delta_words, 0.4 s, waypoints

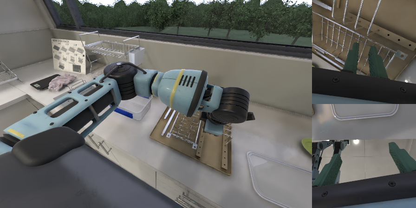R 455 243 -25, 0 100 0, 97 0 -26, 90. L 217 370 269, 15 91 39, -33 42 -85, 20. Base. Head 26 43. Camera 1350, 0 68 73, 100 0 0

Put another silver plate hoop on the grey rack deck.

R right 0 tipaway 0 L right 52 up 1 near 27 cw 6 B500500500
